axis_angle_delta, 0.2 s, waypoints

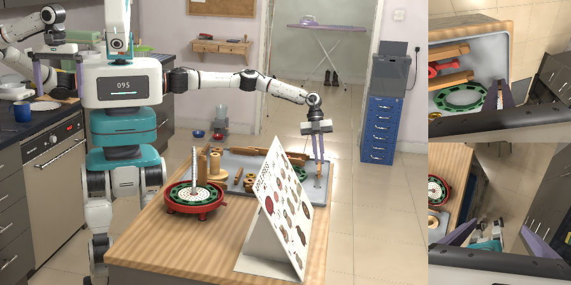R 360 -230 1260, 0 0 -100, -34 -94 0, 128. L 409 754 934, 52 -8 -85, 47 86 21, 11. Base. Camera 1996 -168 1679, -90 27 -35, 28 96 2

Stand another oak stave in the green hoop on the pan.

right position: 0.0 0.0 0.0
left position: 0.2 -1.5 4.5; rotation: 0.44 -0.28 -0.86 4.1; gripper: 0.0
